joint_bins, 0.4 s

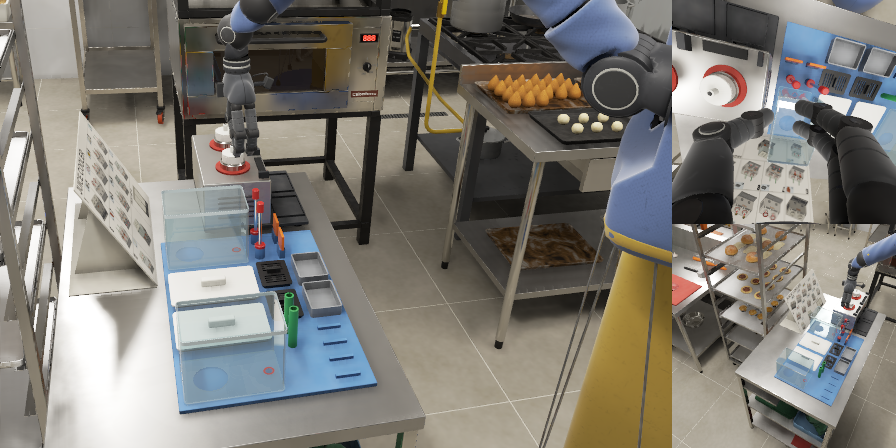R joints -9 133 -67 92 -8 42 46, 286 -1005 270, 2 5 -100, 58 81 6, 25, tips 0 -25 176, 15 23 178, -15 23 178. Torso joints 835. Base. Camera 1535 -42 1000, -75 -42 -51, -51 86 6

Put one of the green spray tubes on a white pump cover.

118 139 153 156 124 107 131 50 128 126 128 128 130 128 128 130 128 129 128 128 128
